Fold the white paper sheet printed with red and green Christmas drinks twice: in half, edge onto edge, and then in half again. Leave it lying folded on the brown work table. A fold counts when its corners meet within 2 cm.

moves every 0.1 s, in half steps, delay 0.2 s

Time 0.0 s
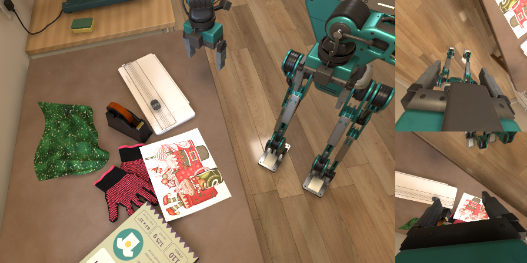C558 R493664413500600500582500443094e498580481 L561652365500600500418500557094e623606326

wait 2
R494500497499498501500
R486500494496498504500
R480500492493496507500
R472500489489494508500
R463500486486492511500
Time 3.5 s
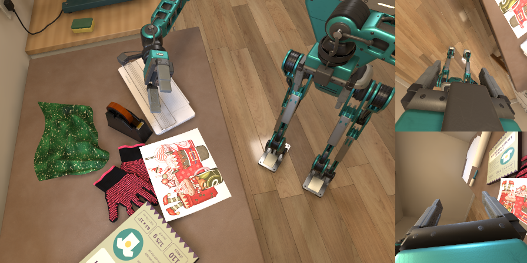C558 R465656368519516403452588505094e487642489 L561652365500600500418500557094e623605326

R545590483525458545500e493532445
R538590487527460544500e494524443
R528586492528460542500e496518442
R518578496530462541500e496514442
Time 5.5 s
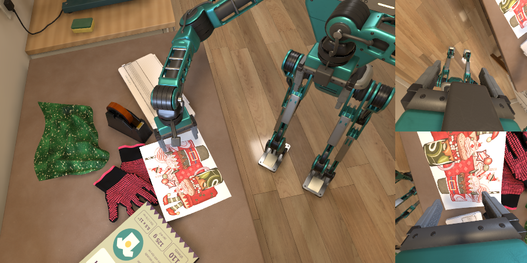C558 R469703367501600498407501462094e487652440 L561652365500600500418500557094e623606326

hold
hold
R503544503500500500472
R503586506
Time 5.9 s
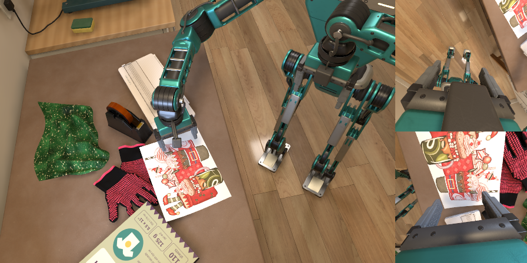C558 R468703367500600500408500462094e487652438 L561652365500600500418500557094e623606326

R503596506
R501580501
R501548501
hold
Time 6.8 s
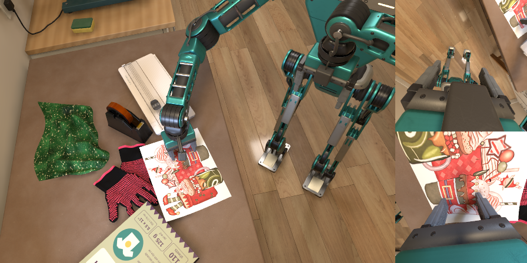C558 R469724368500600500408500462066e491659438 L561652365500600500418500557094e623606326

R500512500
R500512500
R500510500
R500510500
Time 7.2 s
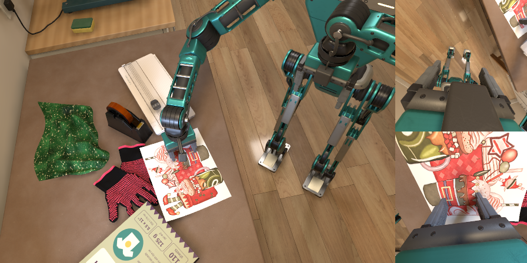C558 R469726368500600500408500462066e491660438 L561652365500600500418500557094e623606326

R500500500
hold
hold
hold
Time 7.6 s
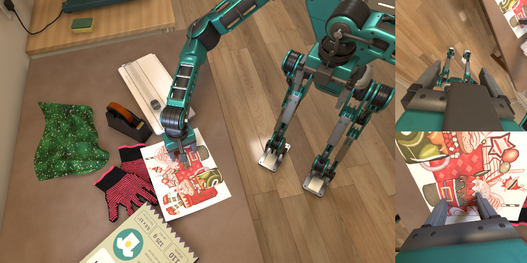C558 R469726368500600500408500462066e491660437 L561652365500600500418500557094e623606326

hold
hold
R500504500 L493532484480516500500
R504508499 L484562470462530499500
R528508492500502500500 L480572466455534497500
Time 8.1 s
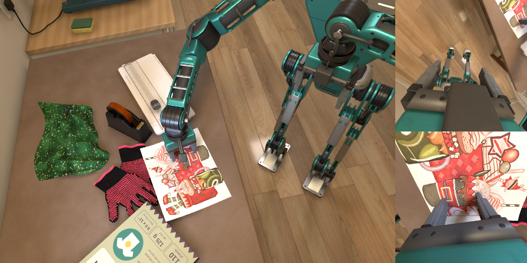C558 R469726368500600500407500462066e491660437 L561653365500600498419501559094e623606326

R555508484500504500500 L479572465455536497500
R568508483500504500500 L479570465455536497500
R569508484 L477568466455536497500
R569508484500504500500 L477566469453536499500e456508524
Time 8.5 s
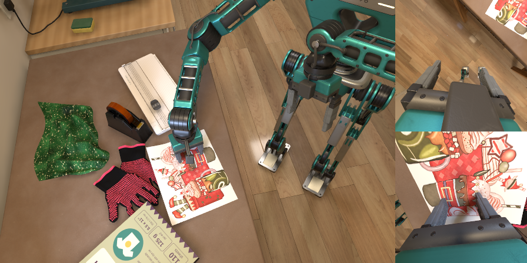C558 R476726366500600500407500464066e492661437 L557669357497593465438526574094e615607329

R571508483 L477566469455534500500e456508527
R571508483500504500500 L477566469456534499500
R565508486501504499500 L477566469455536497500
R541508493 L476564470455536497500
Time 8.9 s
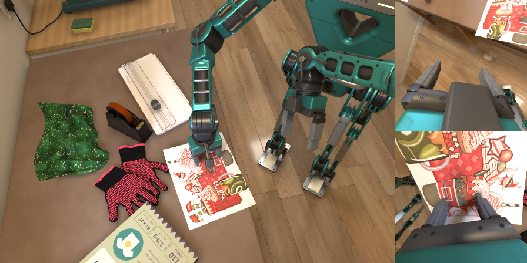C558 R491726363500600500406500466066e494664436 L552684350485576437459554574094e605610334

R517506497 L475564472456536499472
R501490504 L473564473455536500500e467566524
R494476508496500499490e494494503 L473564473455534500500e487592510
R484474513483500494462e482496549 L476564476455534497500e501602504
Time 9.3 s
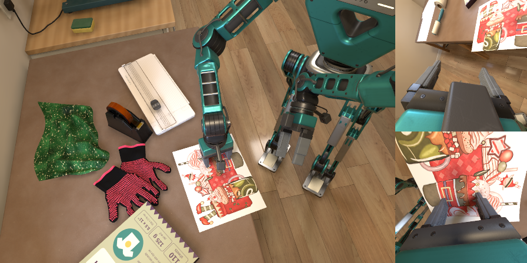C558 R497726361500600500405500468066e496665435 L546698343467551421479578559093e595618341

R479482518467500490500 L476564479455536497500e513600504
R475486520460502486500 L475564480455536497500e523600506
R476484518460502486500 L476566479456536499500e541606501
R476484518460500486500 L477568477456536499500e557610503
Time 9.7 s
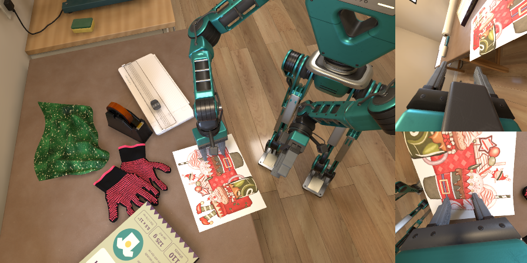C558 R494721364506598483405500468047e492665445 L540712338445524420494594532066e594639343

R475486520459500487500 L480562480458532497500e555598510
R476498521459500487500 L490538490473520499500e535558510
R477510520460500486500
R475514520460500486500 L501502496
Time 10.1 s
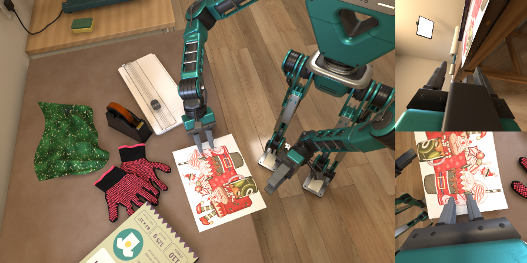C558 R488718369516587454405500468028e490664465 L535726334427501431500600502066e604662345

R477516520462500487500
R484522513476502493500
R494528503
R501520499
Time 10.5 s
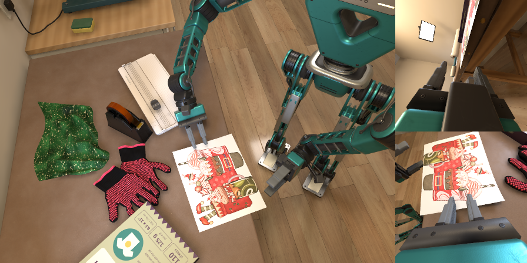C558 R483722373523569432405501468028e493665478 L535727334426500433500600500066e606664345

hold
hold
L459500462500500500481e510512501
L424500426500500500467e514526508
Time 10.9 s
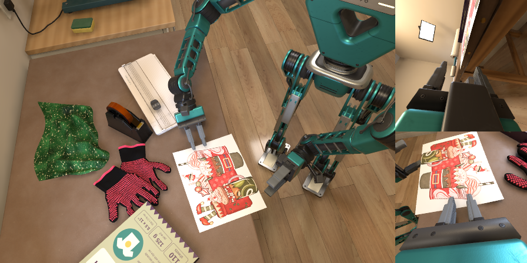C558 R483724373523568430405500469028e494667478 L536726334426500432500600500066e606664345

L438502435e510524513
L466502466500500497460e504518510
L484500487500500497460e503508503
L496500496500500500460
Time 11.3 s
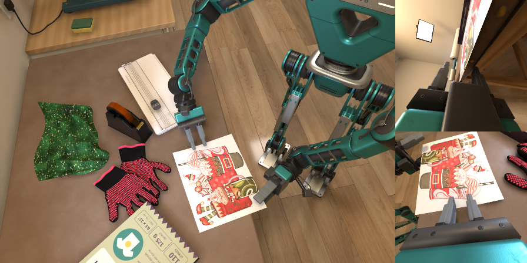C558 R483724373523568430405500469028e494667478 L524727322426500432500600500050e608668347

L499500499500500500463
L500500500500500500500
hold
hold
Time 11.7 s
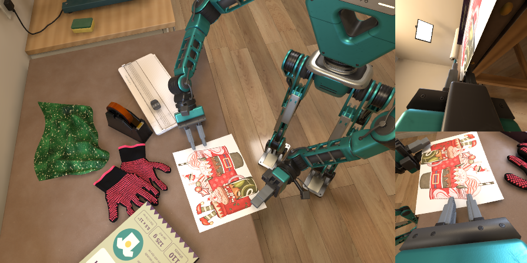C558 R483724373523568430405500469028e494667478 L523726321427500432500600500014e608669348

hold
L499496499496500499500
L499474501477500492500e508502494
L499450504456500484500e518504487
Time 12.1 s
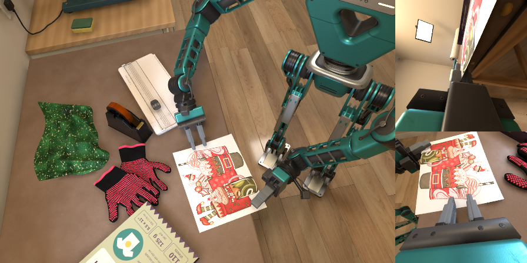C558 R483724373523568430405500469028e494667478 L523726321427500432500600500006e608669348

L497442508446500483500e521506487
L494440511443500483500e518506490
L494442517443500483500e510496490
L493446521445502482500e500486489
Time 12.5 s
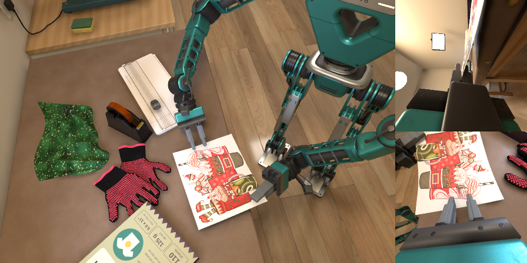C558 R483724373523567430405500469028e494667478 L522716323426486434512594467006e611670346

L490448524445500482500e501488490
L489450528445500484500
L490454533445500484500e501488490
L489456537445500482500e504488487
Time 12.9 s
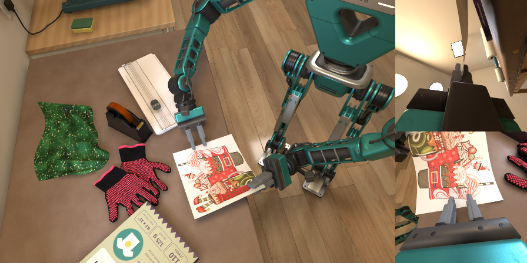C558 R483724373523568430405500469028e494667478 L520703328423471444524569432006e613668343

L487460538445500482500e499482487
L484464541445502482500e500486489
L484468544445502482500e500486489
L484472544445500482500e500486489
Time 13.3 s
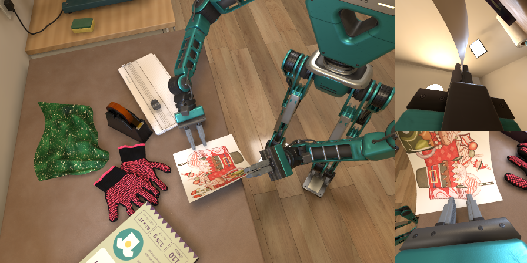C558 R483724373523568430405500469028e494667478 L518694336418462458531531410006e613665341

L483478548446500483500e500488492
L483480548446500483500
L483486548445500482500e497482492
L483490551445502482500e500486492
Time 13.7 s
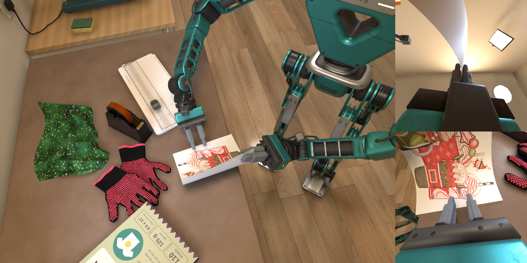C558 R483724373523567430405500469028e494667478 L514688347412460475532488406006e613662338

L484496549445500482500
L483500548445500482500e494484494
L482508549445500482500e496490499
L483516548445500482500e490490501
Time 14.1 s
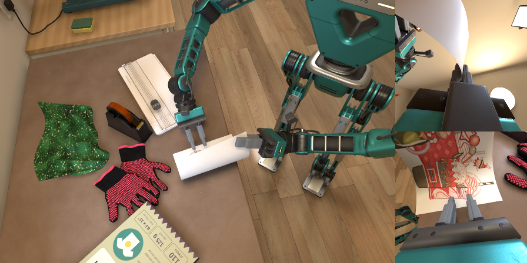C558 R483724373523568430405500469028e494667478 L510686358406466491527446421006e612658337

L484524549445502482500e484488504
L484532547445502482500e492500506
L484538541445500482500e492504508
L487542538446500480500e484500510
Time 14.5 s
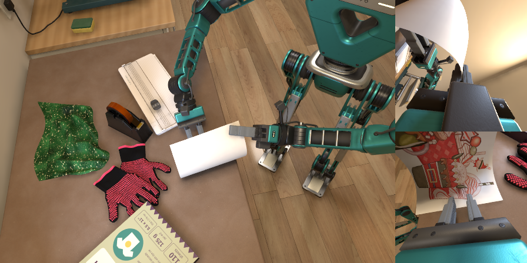C558 R483724373523568430405500469028e494667478 L506690369402478504517415451006e610656337

L489546534445500482500e486502511
L492552528445500484500e489512514
L494560517446498491500e496530521
L497566506443498500500e500542528
